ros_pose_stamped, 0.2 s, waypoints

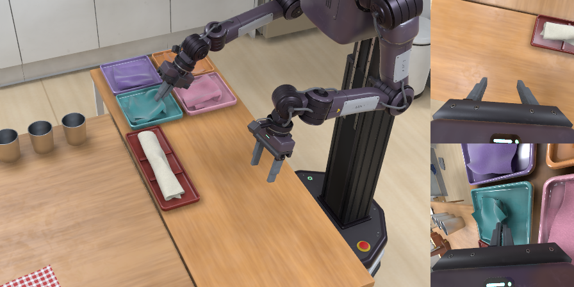R 507 -277 36, 60 -3 -80, -80 0 -60, 3. L 411 245 145, 27 7 -96, 10 -99 -4, 66. Base. Camera 1067 1300 1339, -33 -67 -67, -91 42 3
right_pose: {position: {x: 0.5071, y: -0.2775, z: 0.0362}, orientation: {x: -0.665, y: 0.675, z: -0.236, w: 0.215}}
right_gripper: {position: 0.0026}
left_pose: {position: {x: 0.4110, y: 0.2447, z: 0.1447}, orientation: {x: -0.989, y: -0.049, z: -0.140, w: 0.028}}
left_gripper: {position: 0.0660}
base: {forward: 0.0000, left: 0.0000, turn_left: 0.000}

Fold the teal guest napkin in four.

right_pose: {position: {x: 0.4998, y: -0.2778, z: 0.0314}, orientation: {x: -0.664, y: 0.674, z: -0.239, w: 0.218}}
right_gripper: {position: 0.0041}
left_pose: {position: {x: 0.4112, y: 0.2450, z: 0.1446}, orientation: {x: -0.989, y: -0.049, z: -0.140, w: 0.028}}
base: {forward: -0.0001, left: 0.0000, turn_left: 0.000}
